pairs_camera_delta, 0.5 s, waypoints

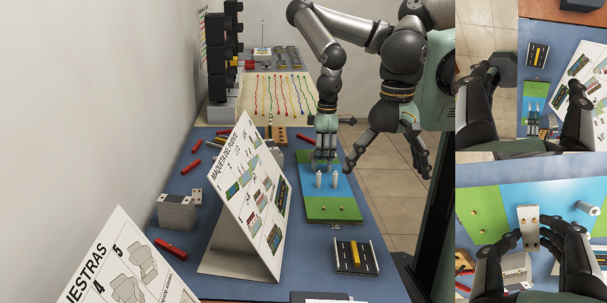R 316 5 1255, 2 91 42, -8 42 -91, 27, tips 0 -24 145, 23 21 146, 0 21 146, -23 20 146. L 324 32 777, 3 90 43, -100 0 7, 126, tips 0 76 145, 23 -74 147, 0 -74 147, -23 -74 147. Base. Camera 636, -3 -90 -43

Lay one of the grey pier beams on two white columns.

R: position x=+1 y=+4 z=+2 grip=-15 thumb thumb_x=+0 thumb_y=+3 thumb_z=-1 index index_x=+0 index_y=-3 index_z=-1 middle middle_x=+0 middle_y=-2 middle_z=-1 ring ring_x=+0 ring_y=-3 ring_z=-1 | L: position x=+0 y=+0 z=+0 | base forward=+0 left=+0 turn_left=+0.0
